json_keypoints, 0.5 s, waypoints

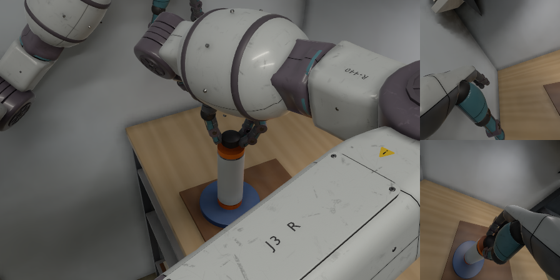R 666 79 223, 0 2 -100, 77 -64 -1, 29, tips 21 31 153, 29 81 154, 5 81 154. L 763 346 342, 0 0 -100, -100 0 0, 119, tips 21 13 152, 30 -130 154, 6 -130 154. Camera 192 -350 767, 52 54 -66, 71 -70 -2
{"right": {"points": [666.0, 76.2, 343.3, 647.2, 94.6, 223.6, 685.1, 62.8, 223.0], "thumb": [21.2, 31.3, 153.1], "index": [29.4, 81.4, 154.3], "middle": [5.3, 80.9, 153.6]}, "left": {"points": [762.7, 346.3, 461.7, 693.2, 346.4, 341.8, 832.2, 346.5, 341.7], "thumb": [21.3, 13.5, 151.9], "index": [30.0, -129.6, 153.6], "middle": [5.8, -130.1, 154.5]}}

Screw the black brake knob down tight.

{"right": {"points": [665.8, 77.9, 345.1, 657.8, 93.3, 225.1, 674.2, 62.1, 225.2], "thumb": [25.5, 58.4, 145.0], "index": [29.7, 63.9, 148.5], "middle": [6.5, 73.0, 150.8]}, "left": {"points": [761.6, 346.8, 461.0, 692.1, 346.8, 341.0, 831.1, 346.8, 341.0]}}
